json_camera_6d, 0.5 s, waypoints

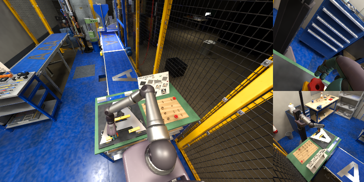R -185 381 806, -1 68 73, 19 72 -67, 47, tips 15 16 124, 23 78 126, 6 78 125, -10 41 65, -22 39 59. Base. Camera 939, 0 -69 -72
{"arm": {"position": [-0.185, 0.381, 0.806], "rotation": [0.981, -0.134, 0.142, 0.195, 0.719, -0.667], "gripper": 0.047, "thumb": [0.015, 0.016, 0.124], "index": [0.023, 0.078, 0.126], "middle": [0.006, 0.078, 0.125], "ring": [-0.010, 0.041, 0.065], "little": [-0.022, 0.039, 0.059]}, "base": [0.000, 0.000, 0.000]}

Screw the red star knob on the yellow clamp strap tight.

{"arm": {"position": [-0.187, 0.380, 0.805], "rotation": [0.543, -0.608, 0.579, 0.839, 0.396, -0.372], "gripper": 0.042, "thumb": [0.015, 0.018, 0.124], "index": [0.024, 0.075, 0.125], "middle": [0.006, 0.075, 0.125], "ring": [-0.010, 0.041, 0.065], "little": [-0.021, 0.039, 0.059]}, "base": [0.000, 0.000, 0.000]}
